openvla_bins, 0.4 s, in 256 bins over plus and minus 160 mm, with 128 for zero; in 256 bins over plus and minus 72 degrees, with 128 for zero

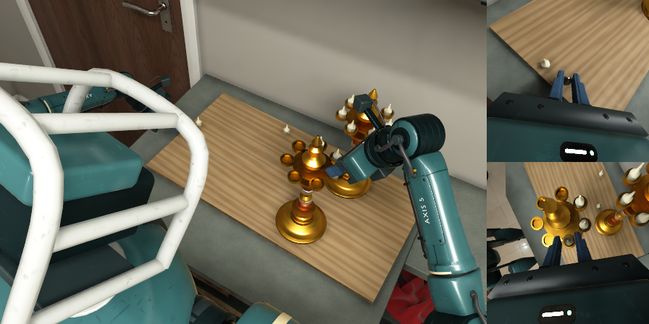R 184 8 840, -37 23 90, 73 -53 43, 26. L -161 -95 1206, 70 46 54, -3 78 -63, 16. Base. Camera 927, 0 -63 -78

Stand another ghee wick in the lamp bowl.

156 121 91 128 134 136 60 150 116 70 128 128 128 17 128 128 128
